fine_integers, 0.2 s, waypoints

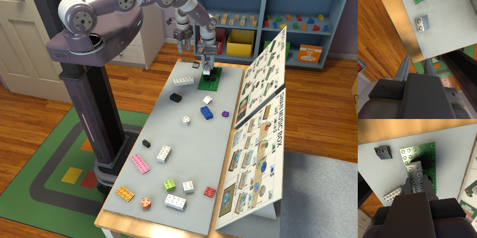R 424 196 78, 2 -1 -100, 100 3 1, 31. L 271 314 84, -1 -1 -100, -52 -85 1, 39. Base. Camera 657 -958 873, -24 67 -70, 96 27 -6
42436,19638,7774,21725,22479,91,3060,27051,31365,8351,30123,-8521,-56,3939,0,0,0

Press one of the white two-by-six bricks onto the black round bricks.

42462,19622,7771,21901,22304,99,0,27050,31397,8436,30195,-8379,-115,3939,-5,57,1
